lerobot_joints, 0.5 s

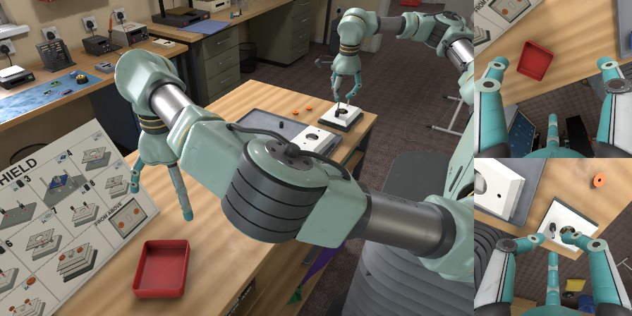R joints 113 65 -104 102 -118 117 -85, 455 -392 127, 0 0 -100, -13 -99 0, 32, tips 0 -24 147, 21 12 146, -21 12 146. L joints 121 37 -115 65 -105 118 -106, 579 328 220, 0 0 -100, 0 -100 0, 142, tips 0 82 147, 71 -41 147, -71 -41 147. Torso joints 305. Base. Camera 207 631 655, 45 -64 -62, -84 -54 -5
{"right_j1.pos": 113.4, "right_j2.pos": 64.6, "right_j3.pos": -103.9, "right_j4.pos": 102.4, "right_j5.pos": -118.0, "right_j6.pos": 116.6, "right_j7.pos": -84.5, "right_grip.pos": 23, "right_thumb_x.pos": 0.0, "right_thumb_y.pos": -23.8, "right_thumb_z.pos": 146.5, "right_index_x.pos": 20.9, "right_index_y.pos": 12.1, "right_index_z.pos": 146.3, "right_middle_x.pos": -20.7, "right_middle_y.pos": 12.3, "right_middle_z.pos": 146.3, "left_j1.pos": 121.3, "left_j2.pos": 36.8, "left_j3.pos": -115.2, "left_j4.pos": 64.7, "left_j5.pos": -105.4, "left_j6.pos": 117.9, "left_j7.pos": -106.1, "left_grip.pos": 100, "left_thumb_x.pos": 0.0, "left_thumb_y.pos": 82.0, "left_thumb_z.pos": 146.6, "left_index_x.pos": 71.1, "left_index_y.pos": -41.0, "left_index_z.pos": 146.5, "left_middle_x.pos": -71.1, "left_middle_y.pos": -41.0, "left_middle_z.pos": 146.5, "t1.pos": 304.7, "forward.pos": 0.0, "left.pos": 0.0, "turn_left.pos": 0.0}

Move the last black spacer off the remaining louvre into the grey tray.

{"right_j1.pos": 105.7, "right_j2.pos": 65.6, "right_j3.pos": -103.3, "right_j4.pos": 104.3, "right_j5.pos": -118.6, "right_j6.pos": 108.5, "right_j7.pos": -79.4, "right_grip.pos": 23, "right_thumb_x.pos": 0.0, "right_thumb_y.pos": -24.5, "right_thumb_z.pos": 145.6, "right_index_x.pos": 21.0, "right_index_y.pos": 12.2, "right_index_z.pos": 146.3, "right_middle_x.pos": -20.7, "right_middle_y.pos": 12.4, "right_middle_z.pos": 146.2, "left_j1.pos": 121.3, "left_j2.pos": 36.8, "left_j3.pos": -115.2, "left_j4.pos": 64.7, "left_j5.pos": -105.4, "left_j6.pos": 117.9, "left_j7.pos": -106.1, "left_grip.pos": 100, "left_thumb_x.pos": 0.0, "left_thumb_y.pos": 82.0, "left_thumb_z.pos": 146.6, "left_index_x.pos": 71.1, "left_index_y.pos": -41.0, "left_index_z.pos": 146.5, "left_middle_x.pos": -71.1, "left_middle_y.pos": -41.0, "left_middle_z.pos": 146.5, "t1.pos": 304.7, "forward.pos": 0.2, "left.pos": -0.2, "turn_left.pos": 0.0}
